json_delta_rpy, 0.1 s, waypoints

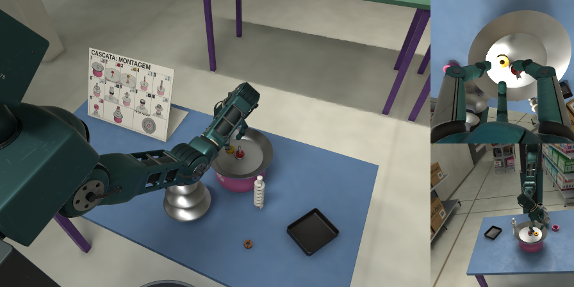R 598 -69 883, 0 0 -100, -24 -97 0, 46, tips 0 -31 152, 27 16 153, -27 15 153. Camera -120 -413 1781, 57 32 -75, 42 -91 -7

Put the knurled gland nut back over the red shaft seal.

{"arm": {"position": {"x": -0.5, "y": -0.3, "z": -9.9}, "rotation": {"roll": 0.0, "pitch": 0.0, "yaw": -0.6}, "thumb": {"thumb_x": 0.0, "thumb_y": 0.8, "thumb_z": -0.2}, "index": {"index_x": 0.5, "index_y": 0.2, "index_z": -0.5}, "middle": {"middle_x": -0.1, "middle_y": 0.6, "middle_z": 0.1}}}
